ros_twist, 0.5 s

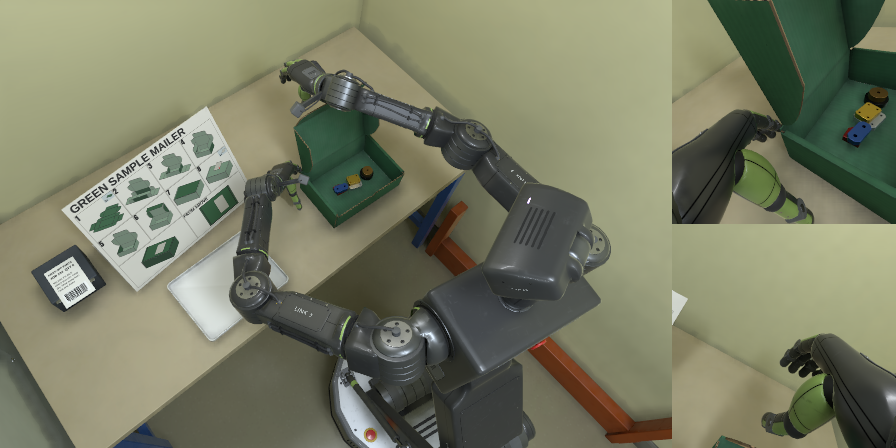R 723 91 311, 34 5 -94, 93 11 34, 61, tips 15 9 125, 21 85 125, 4 85 125, -13 86 121, -27 88 109. L 598 137 61, -18 -38 -91, -90 43 0, 96, tips 15 12 123, 21 -106 124, 4 -106 126, -12 -107 122, -29 -104 102. Base. Camera -31 475 1280, 35 -28 -89, -48 -87 8

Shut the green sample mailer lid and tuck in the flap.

right_twist: {linear: {x: -0.067, y: -0.012, z: -0.012}, angular: {x: 0.00, y: 0.00, z: 0.00}}
right_gripper: {position: 0.062}
right_thumb: {thumb_x: 0.000, thumb_y: 0.000, thumb_z: 0.000}
right_index: {index_x: 0.000, index_y: 0.000, index_z: 0.000}
right_middle: {middle_x: 0.000, middle_y: 0.000, middle_z: 0.000}
right_ring: {ring_x: 0.000, ring_y: 0.000, ring_z: 0.000}
right_little: {little_x: 0.000, little_y: 0.000, little_z: 0.000}
left_twist: {linear: {x: -0.013, y: -0.010, z: 0.000}, angular: {x: 0.00, y: 0.00, z: 0.00}}
left_gripper: {position: 0.096}
left_thumb: {thumb_x: 0.000, thumb_y: 0.000, thumb_z: 0.000}
left_index: {index_x: 0.000, index_y: 0.000, index_z: 0.000}
left_middle: {middle_x: 0.000, middle_y: 0.000, middle_z: 0.000}
left_ring: {ring_x: 0.000, ring_y: 0.000, ring_z: 0.000}
left_little: {little_x: 0.000, little_y: 0.000, little_z: 0.000}
cmd_vel: {linear: {x: 0.000, y: 0.000}, angular: {z: 0.000}}
